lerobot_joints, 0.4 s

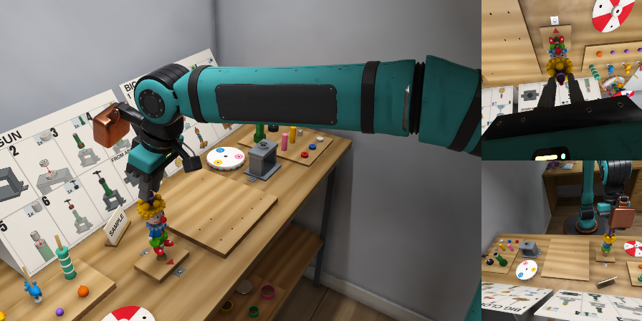R joints -26 -3 101 1 64 0, 633 280 190, 27 15 -95, -44 90 2, 23. Camera 50 528 645, 65 -54 -54, -64 -77 -1
{"j1.pos": -25.8, "j2.pos": -2.7, "j3.pos": 101.0, "j4.pos": 1.1, "j5.pos": 63.7, "j6.pos": -0.3, "grip.pos": 21}

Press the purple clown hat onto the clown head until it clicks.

{"j1.pos": -25.6, "j2.pos": -4.9, "j3.pos": 97.9, "j4.pos": 1.1, "j5.pos": 69.0, "j6.pos": -0.4, "grip.pos": 21}
